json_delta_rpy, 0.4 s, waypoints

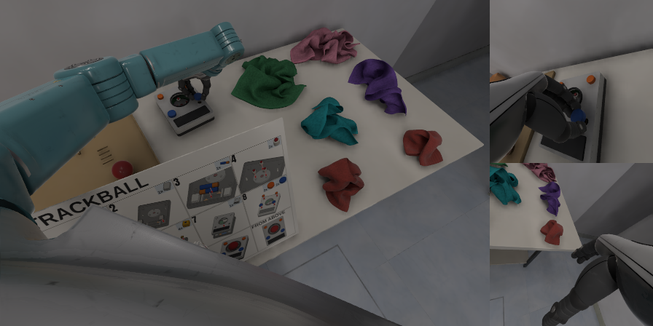R 392 -410 189, 0 0 -100, 100 0 0, 96, tips 15 -12 123, 21 106 124, 4 106 125. L 571 340 64, 0 3 -100, 7 -100 -3, 18, tips 16 -29 124, 24 -63 125, 7 -61 126. Base. Head 20 60. Camera 122 23 570, 47 17 -87, 34 -94 0

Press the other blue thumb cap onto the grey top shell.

{"right": {"position": {"x": 0.0, "y": 0.0, "z": -0.3}}, "left": {"position": {"x": -0.7, "y": -2.2, "z": -5.2}, "rotation": {"roll": -0.6, "pitch": -1.3, "yaw": 0.0}, "grip": 0.03, "thumb": {"thumb_x": 0.0, "thumb_y": -10.0, "thumb_z": -2.0}, "index": {"index_x": -1.0, "index_y": 5.0, "index_z": -1.0}, "middle": {"middle_x": -0.3, "middle_y": 5.5, "middle_z": -2.1}}, "base": {"forward": -0.2, "left": 0.1, "turn_left": 0.0}, "head": {"pan": -0.1, "tilt": 0.1}}
